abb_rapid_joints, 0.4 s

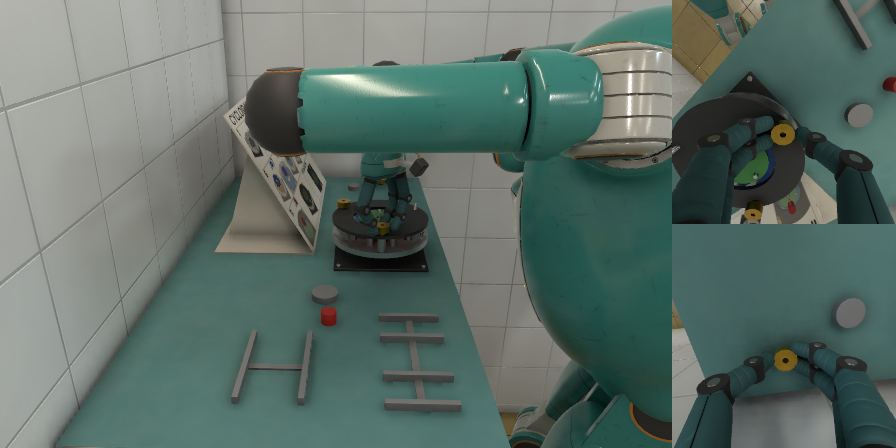R joints 68 68 -57 77 84 -80 1, 544 -391 19, 4 2 -100, 93 37 4, 16, tips 0 -18 145, 12 15 146, -12 16 146. L joints 92 44 -73 119 -94 88 165, 362 48 92, 0 0 -100, 33 94 0, 23, tips 0 20 146, 12 -20 147, -12 -19 147. Torso joints 462. Base. Camera 41 829 452, 43 -81 -39, -89 -46 0
T_ROB_R: MoveAbsJ [67.7,67.6,-57.4,76.6,83.5,-79.5,0.9], vmax, fine, tool0;
T_ROB_R: g_MoveTo 16.4;
T_ROB_R: Set_thumb [0.0,-17.6,144.9];
T_ROB_R: Set_index [11.5,15.3,145.8];
T_ROB_R: Set_middle [-11.5,16.5,146.0];
T_ROB_L: MoveAbsJ [92.4,44.2,-73.4,118.7,-93.8,88.0,164.6], vmax, fine, tool0;
T_ROB_L: g_MoveTo 22.5;
T_ROB_L: Set_thumb [0.0,20.3,145.8];
T_ROB_L: Set_index [11.5,-19.5,146.9];
T_ROB_L: Set_middle [-11.5,-19.1,146.8];
Set_torso [462.5];
Set_base [0.0,0.0,0.0];

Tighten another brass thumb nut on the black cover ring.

T_ROB_R: g_MoveTo 0.9;
T_ROB_R: Set_thumb [0.0,-5.0,140.4];
T_ROB_R: Set_index [11.5,8.3,143.8];
T_ROB_R: Set_middle [-11.5,4.7,142.1];
T_ROB_L: MoveAbsJ [92.9,44.1,-74.0,118.2,-93.6,87.5,115.6], vmax, fine, tool0;
T_ROB_L: g_MoveTo 2.5;
T_ROB_L: Set_thumb [0.0,9.2,141.8];
T_ROB_L: Set_index [11.5,-10.9,144.0];
T_ROB_L: Set_middle [-11.5,-9.8,143.7];
Set_base [0.0,-0.1,0.0];
